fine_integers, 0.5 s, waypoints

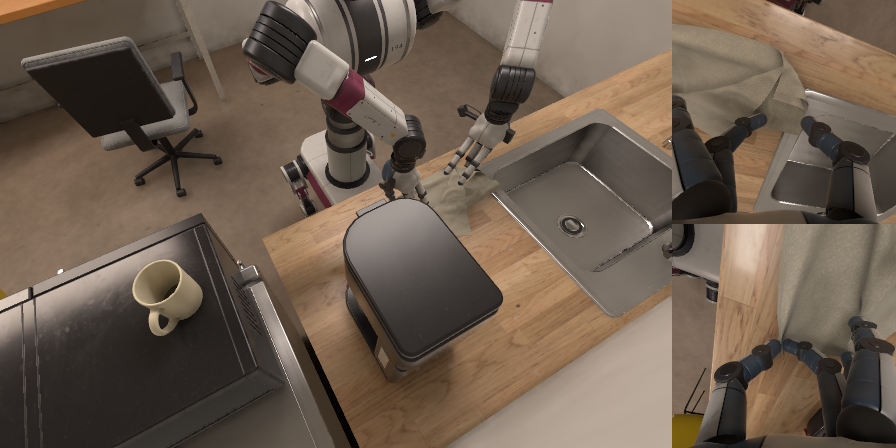R 472 -78 947, 1 0 -100, 91 42 0, 0, tips 0 -12 144, 23 78 145, 0 5 146, -23 78 145. L 499 157 1005, 0 0 -100, -23 97 0, 39, tips 0 29 145, 23 -102 129, 0 -27 146, -23 -102 129. Camera 886 -437 1723, -47 20 -86, 46 88 -5
47194,-7818,94695,16868,26429,6,0,0,-1184,14446,2303,7797,14530,0,508,14622,-2303,7764,14515,49859,15684,100475,-3606,31198,10,3852,0,2898,14484,2303,-10241,12925,0,-2724,14638,-2303,-10222,12910

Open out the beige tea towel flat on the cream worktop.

47210,-7824,94680,16866,26430,1,0,0,364,13687,2303,7853,14499,0,-1898,13266,-2303,7737,14527,52819,14512,103137,5558,30935,4,3878,0,2906,14479,2303,-10248,12917,0,-2735,14632,-2303,-10230,12901
